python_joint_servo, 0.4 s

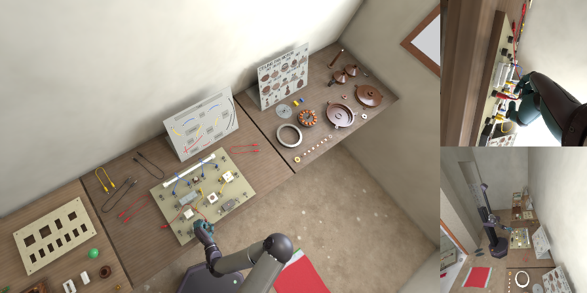R joints 50 72 27 135 -29 -76 -107, 473 -71 71, 73 -53 -43, 61 79 6, 9, tips 17 30 107, 18 64 108, 7 43 73, -10 41 64, -22 39 58. Torso joints 729. Base. Camera 355 14 1323, 35 -20 -91, -31 -95 9
arm.servo_j([0.877, 1.248, 0.478, 2.348, -0.499, -1.325, -1.864])
arm.gripper.move(0.009)
arm.move_thumb(0.017, 0.030, 0.107)
arm.move_index(0.018, 0.064, 0.108)
arm.move_middle(0.007, 0.043, 0.073)
arm.move_ring(-0.010, 0.041, 0.064)
arm.move_little(-0.022, 0.039, 0.058)
torso.move(0.729)
base.move(0.000, 0.000, 0.000)

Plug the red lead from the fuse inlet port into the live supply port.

arm.servo_j([0.896, 1.166, 0.523, 2.417, -0.454, -1.311, -1.866])
arm.move_middle(0.007, 0.043, 0.074)
arm.move_ring(-0.010, 0.040, 0.065)
arm.move_little(-0.022, 0.039, 0.060)
